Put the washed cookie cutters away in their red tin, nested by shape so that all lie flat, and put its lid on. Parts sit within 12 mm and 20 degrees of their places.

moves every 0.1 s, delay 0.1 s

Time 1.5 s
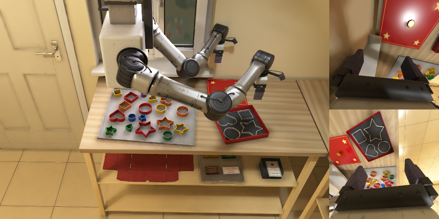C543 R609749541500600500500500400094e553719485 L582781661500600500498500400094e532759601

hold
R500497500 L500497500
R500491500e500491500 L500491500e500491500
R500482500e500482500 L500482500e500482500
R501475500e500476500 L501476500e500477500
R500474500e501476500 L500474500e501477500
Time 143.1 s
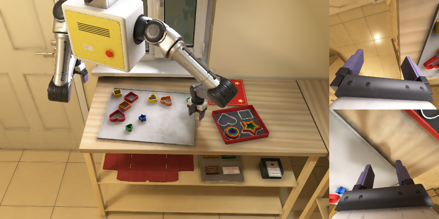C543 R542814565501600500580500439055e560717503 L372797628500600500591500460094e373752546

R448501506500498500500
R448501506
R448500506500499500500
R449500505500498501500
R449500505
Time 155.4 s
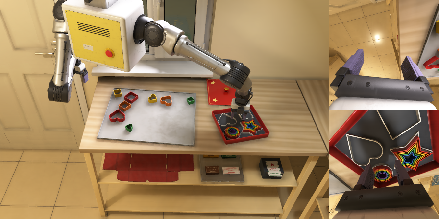C543 R600813563500600499598499482053e574705517 L372797628500600500591500460094e373752546

R450500518500504500500
R451499518500504500500
R449499518500505501500
R449499518500505501500
R450500519501505500500
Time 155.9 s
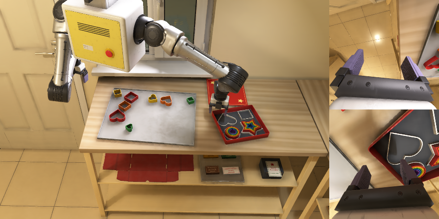C543 R573813573500600499596500474074e572709515 L372797628500600500591500460094e373752546

R450500519501505500500
R449500518500505500500
R448500518500504500500
R448501518500504501500
R449501518500505501500
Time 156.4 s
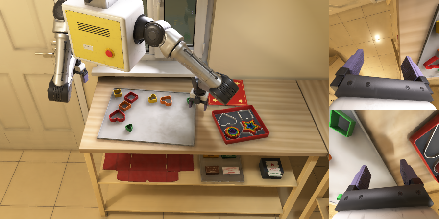C543 R546813583501600500594499465074e563725515 L372797628500600500591500460094e373752546

R450501519500505500500
R450500519500505500500
R449499518500505500500
R450500518500504500500
R449501519500504500500
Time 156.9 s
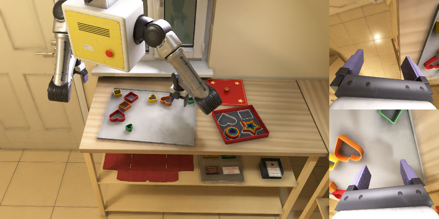C543 R519813593500600500590500457074e548745520 L372797628500600500591500460094e373752546

R450501520500505500500
R450500520500505500500
R450500520500505500500
R449500520500504500500
R449500519500504500500
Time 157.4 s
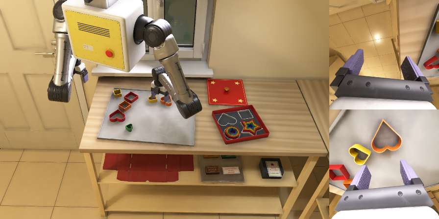C543 R492813603500600500586500449074e527761530 L372797628500600500591500460094e373752546

R449500518500505501500
R450501517500505501500e461513523
R454500517500504500500
R459500516500504500500
R463502514500503500500
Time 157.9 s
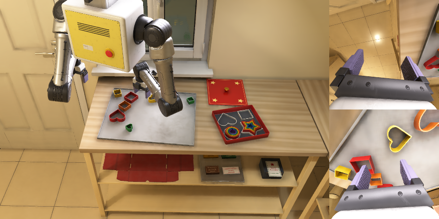C543 R465813613500600500582500442074e506770542 L372797628500600500591500460094e373752546

R468505511500503500500
R474507509
R482508506
R490509504501501500500
R496507502
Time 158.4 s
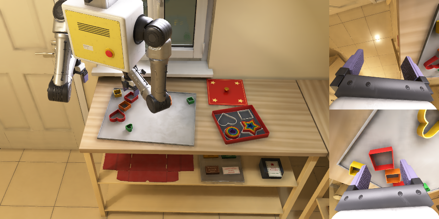C543 R450816619500600499579499439074e492771549 L372797628500600500591500460094e373752546

R500505500
R500504500
R501503500
hold
hold
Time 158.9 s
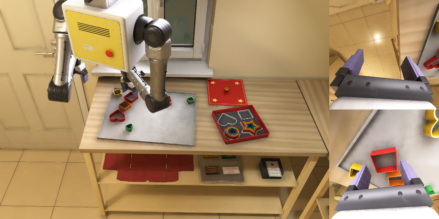C543 R449819619500600500578500438074e491771550 L372797628500600500591500460094e373752546

hold
R501503499
R501506499
R501509499
R501511499
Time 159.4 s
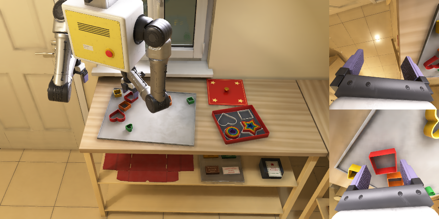C543 R449821619500600500578500438074e491771549 L372797628500600500591500460094e373752546

R501511499
R501509499
R500506500
R500504500
hold
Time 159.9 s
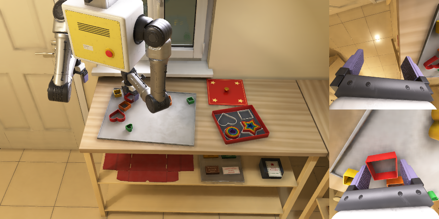C543 R449825619500600500578500438074e491771549 L372797628500600500591500460094e373752546

R500501501
R500501501500501500497
R500500500
Re504500502
R500500499500500500497
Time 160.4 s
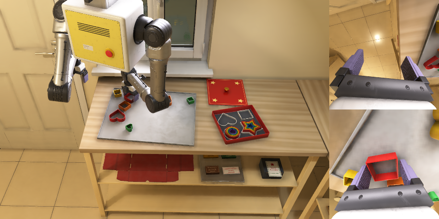C543 R449826619500600500578500437071e491771549 L372797628500600500591500460094e373752546

R501500501500500500497
R500500500
R499500500500500501497
hold
R500500500500500500497
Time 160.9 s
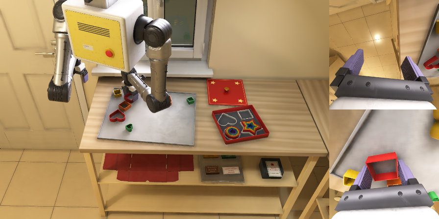C543 R449826619500600500578500437065e492771550 L372797628500600500591500460094e373751546

hold
R500500500500500500497
hold
hold
R500500500500500500497
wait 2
R501494500
R501488499
R501481500
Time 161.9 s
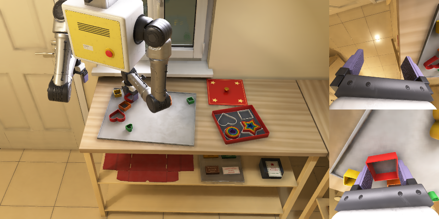C543 R449825619500600500578500437062e492771550 L372797628500600500591500460094e373751546

R503477500499499500500
R514475497500497500500
R529478494500495500500
R542487490500494499500
R547496489500493499500
